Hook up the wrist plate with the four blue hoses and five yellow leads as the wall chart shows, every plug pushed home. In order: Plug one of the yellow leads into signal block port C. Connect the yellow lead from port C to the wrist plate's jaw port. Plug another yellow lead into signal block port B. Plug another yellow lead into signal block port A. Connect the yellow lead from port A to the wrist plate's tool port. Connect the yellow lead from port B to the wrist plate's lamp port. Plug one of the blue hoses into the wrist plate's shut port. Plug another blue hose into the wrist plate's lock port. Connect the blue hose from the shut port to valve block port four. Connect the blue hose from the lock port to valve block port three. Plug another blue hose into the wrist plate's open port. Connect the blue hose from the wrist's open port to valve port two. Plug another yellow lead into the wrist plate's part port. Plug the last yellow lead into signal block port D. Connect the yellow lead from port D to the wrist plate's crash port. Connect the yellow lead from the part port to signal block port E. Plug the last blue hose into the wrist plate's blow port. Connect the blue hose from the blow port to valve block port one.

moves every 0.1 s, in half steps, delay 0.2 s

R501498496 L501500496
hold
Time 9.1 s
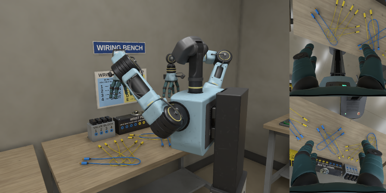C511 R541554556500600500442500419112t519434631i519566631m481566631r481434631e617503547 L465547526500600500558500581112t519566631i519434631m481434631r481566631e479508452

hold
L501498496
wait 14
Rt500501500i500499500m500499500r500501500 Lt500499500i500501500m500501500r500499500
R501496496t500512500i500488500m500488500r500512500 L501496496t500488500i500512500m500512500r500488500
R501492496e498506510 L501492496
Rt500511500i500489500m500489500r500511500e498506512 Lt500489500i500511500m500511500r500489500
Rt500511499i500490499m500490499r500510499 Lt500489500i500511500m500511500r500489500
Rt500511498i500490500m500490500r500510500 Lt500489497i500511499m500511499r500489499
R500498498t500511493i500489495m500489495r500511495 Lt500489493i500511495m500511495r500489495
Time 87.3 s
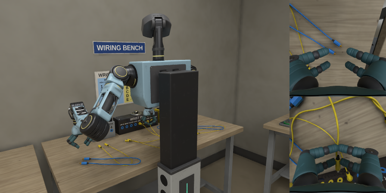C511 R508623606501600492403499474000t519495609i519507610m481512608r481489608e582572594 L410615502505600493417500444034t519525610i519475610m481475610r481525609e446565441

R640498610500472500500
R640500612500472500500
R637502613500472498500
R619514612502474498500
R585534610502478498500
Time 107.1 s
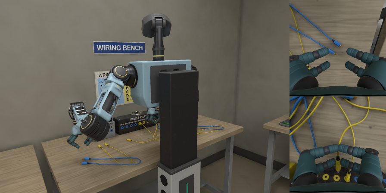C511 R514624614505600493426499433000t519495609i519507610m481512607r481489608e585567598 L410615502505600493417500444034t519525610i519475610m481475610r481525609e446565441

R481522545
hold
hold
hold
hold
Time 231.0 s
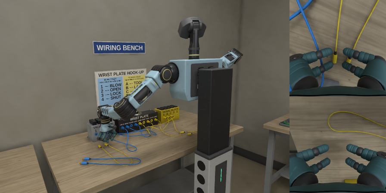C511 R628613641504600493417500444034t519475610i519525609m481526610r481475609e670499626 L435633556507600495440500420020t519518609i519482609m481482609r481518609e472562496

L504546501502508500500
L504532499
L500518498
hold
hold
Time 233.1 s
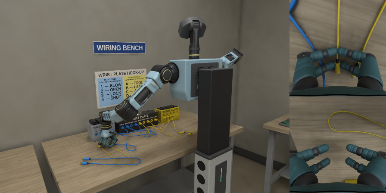C511 R628613641504600493417500444034t519475610i519525609m481526610r481475609e670499626 L436643557506600495433500426000t519506611i519492611m481486608r481513608e474565499

Lt500491492
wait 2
L502478498
L504452499
L513414507498502500500
L531392520
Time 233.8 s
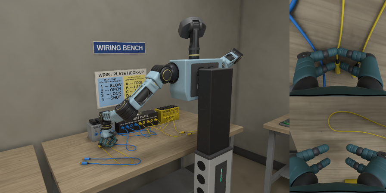C511 R628613641504600493417500444034t519475610i519525609m481526610r481475609e670499626 L436643557506600495433500426000t519505609i519493610m481488608r481511608e474565499

L564398547500506500500
L598422572500510500500
L624454588500514498500
L636476599500514498500
L639490604500514498500
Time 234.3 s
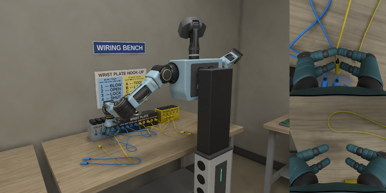C511 R628613641504600493417500444034t519475610i519525609m481526610r481475609e670499626 L442627561505600495431500427000t519505609i519493610m481488608r481511608e472561496

L641496606500514498500
L641498604500514498500
L641498604502516500500e546548602
L641498604502516500500e553542608
L641496606502516500500
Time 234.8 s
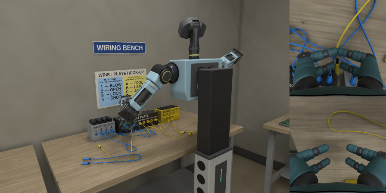C511 R628613641504600493417500444034t519475610i519525609m481526610r481475609e670499626 L471623584505600494424499435000t519505609i519493609m481488608r481511608e476570511

L639498606502514498500
L633504606502514498500
L604522605502512498500
L568540602502510500500
L526544588
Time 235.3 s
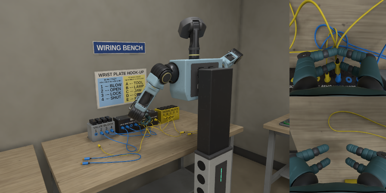C511 R628613641504600493417500444034t519475610i519525609m481526610r481475609e670499626 L498623605504600493418500443000t519505609i519493609m481488608r481511608e487577533

L493534570
L482520543
hold
hold
hold
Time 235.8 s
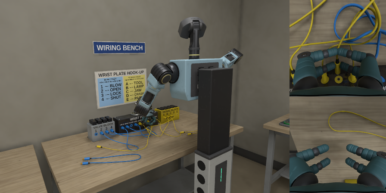C511 R628613641504600493417500444034t519475610i519525609m481526610r481475609e670499626 L506630622504600492415499447000t519505609i519494609m481488608r481511608e495574550

hold
hold
hold
hold
L497500495t500491493
hold
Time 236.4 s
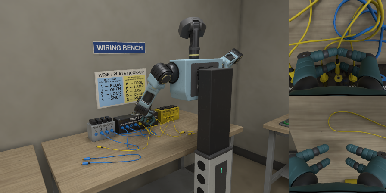C511 R628613641504600493417500444034t519475610i519525609m481526610r481475609e670499626 L504630624504600494415500447000t519505609i519494609m481488608r481511608e495573551

hold
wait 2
L495500503
L490500508
L488500512500500498500
L487498514
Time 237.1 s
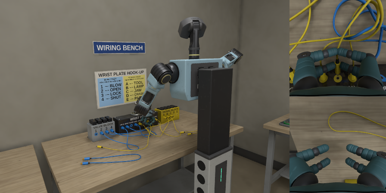C511 R628613641504600493417500444034t519475610i519525609m481526610r481475609e670499626 L504631623504600494415500447000t519505609i519493609m481488608r481511608e494573551

L487500514
L489498514500500500500
L489498516
L487498516
L485498515
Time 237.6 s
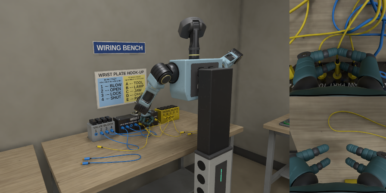C511 R628613641504600493417500444034t519475610i519525609m481526610r481475609e670499626 L502631626505600493415501447000t519505609i519494609m481488608r481511608e495572554

L487500516
L487500514
L490500510
L496500499
L501498492
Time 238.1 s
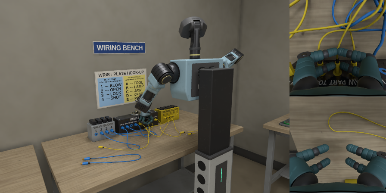C511 R628613641504600493417500444034t519475610i519525609m481526610r481475609e670499626 L501631629504600493415500447000t519505609i519494609m481488608r481511608e495570556

L502498490
hold
hold
hold
hold
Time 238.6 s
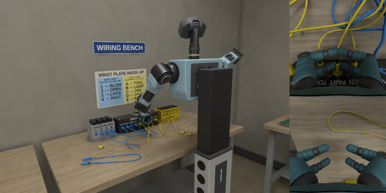C511 R628613642504600493417500444034t519475610i519525609m481526610r481475609e670499626 L501631629504600493415500447000t519505609i519494609m481488608r481511608e495571555

R483500491500490500500 Lt500494494i500511490m500510493r500491493
R463506483500478500500 L501496494t500504498i500500496m500501497r500500498
R434512471500460500500 L501478492t500512500i500486500m500491501r500510501
R411516465502446500500 L505460485t500516501i500481501m500487502r500514502
R392518459502436500500 L516444456t500517502i500482502m500487502r500514502
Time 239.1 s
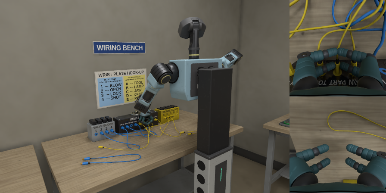C511 R626613641505600493420499441034t519475610i519525609m481526610r481475609e670501626 L501631628504600493415500447000t519506608i519494609m481487608r481511608e495571555

R381520459502430500500 L523442421i500490501m500492501r500508501
R378520455502428500500 L505452379t500505500i500496500m500497500
R378518446502426500500 L476464349
R381518431502424500500 L446476333
R385520419502424500500 L429482328e426484342
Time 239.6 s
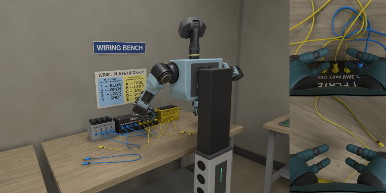C511 R606617633507600495451499413034t519475610i519525609m481526610r481475609e673536624 L503621619504600494415500447034t519525610i519475610m481475610r481525609e491574546

R393522411502424500500 L423484327e425462337
R402528406502426502500 L420484328e432440332
R415546411502434502500 L420484328
R427564421502444502500 L422484331
R451572446502462502500 L425486339e460372348
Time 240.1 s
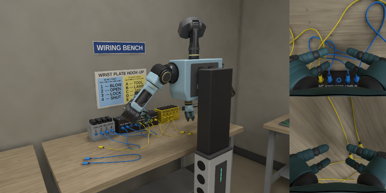C511 R584622618509600500501499400034t519475610i519525609m481526610r481475609e656565620 L490617586504600495416501446034t519525610i519475610m481475609r481525609e478572513

R473570469500478502500 L429486350e468352366
R492556488 L437486368e482354391
R501534496 L448484388e516404405
L454486400e553460414
L457488406e580506420
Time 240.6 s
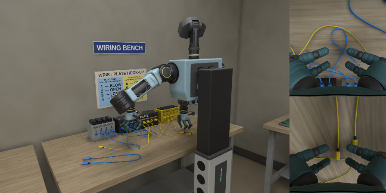C511 R574635608508600502527500404034t519475610i519525609m481526610r481475609e645574617 L475615554505600494416501446034t519525610i519475610m481475609r481525609e470547482

L458490409e588522431
L467494425e574524453
L481496452e546516474
R502500500 Le520508490
hold
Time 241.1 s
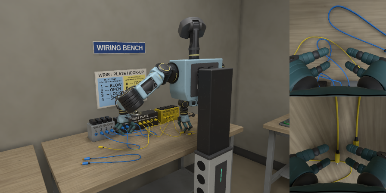C511 R574637608507600502528500404034t519475610i519525609m481526610r481475609e645574616 L467613536505600495415502447034t519525610i519475610m481475609r481525609e484545467

hold
hold
hold
hold
L504498501
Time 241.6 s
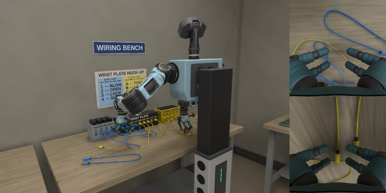C511 R574637608507600502528500404034t519475610i519525609m481526610r481475609e645574616 L465613533504600493415500447034t519525610i519475610m481475609r481525609e486546465

R504500501 L506498501
hold
hold
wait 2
R502514498500504500500t500504500i500495500m500496500r500505500
R504530499502506498500m500496500
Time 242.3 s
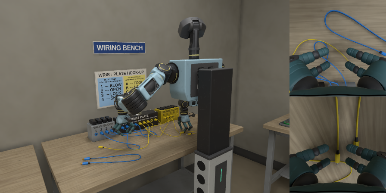C511 R574637608507600502528500404034t519475610i519525609m481526610r481475609e646574617 L466613534504600493415500447034t519525610i519475610m481475609r481525609e486546465

R504536499t500504500m500496500
R504532499500504500500t500506500i500495500m500494500r500505500
R502520498i500495500m500494500r500505500
Rt500506500i500495500m500494500r500505500
R502506500t500506500i500495500m500495500r500505500
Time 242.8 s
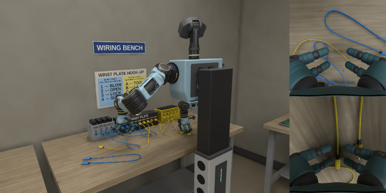C511 R575642608508600502525500403022t519481610i519519609m481520610r481481609e645575615 L466613534504600493415500447034t519525610i519475610m481475609r481525609e486546465

Rt500506500i500495500m500495500r500505500
Rt500506499i500495499m500495500r500505500
Rt500506500i500495500m500496501r500504501
Rt500505500i500495500m500501501r500499501
Rt500505500i500495500
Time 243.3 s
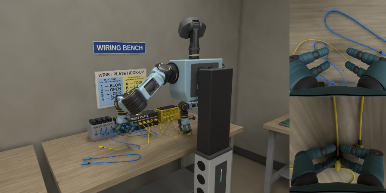C511 R575643608508600502524500403007t519489609i519513609m481513608r481487608e645575615 L466613534504600493415500447034t519525610i519475610m481475609r481525609e486546465

Rt500505500i500495500
Rt500506500i500495500
Ri500494499
Rt500502498i500498498m500500501r500500501
Rt500505495i500492494m500494497r500506497
